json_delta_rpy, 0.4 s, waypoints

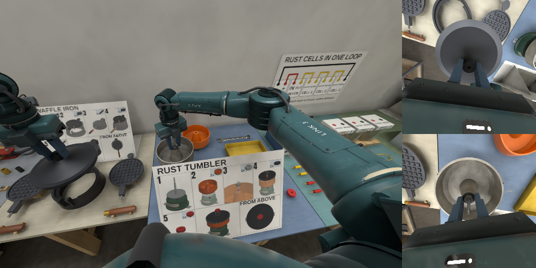R 554 -34 180, 1 0 -100, 31 -95 0, 26. L 497 306 289, 1 0 -100, -1 -100 0, 27. Base. Head -16 41. Camera 110 -23 613, 73 -21 -66, -27 -96 0

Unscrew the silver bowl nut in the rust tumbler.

{"right": {"rotation": {"roll": 0.4, "pitch": 0.2, "yaw": -49.6}}, "left": {"position": {"x": 0.0, "y": 0.1, "z": 0.3}, "grip": 0.01}, "base": {"forward": -0.1, "left": 0.1, "turn_left": 0.0}, "head": {"pan": 0.0, "tilt": -0.1}}
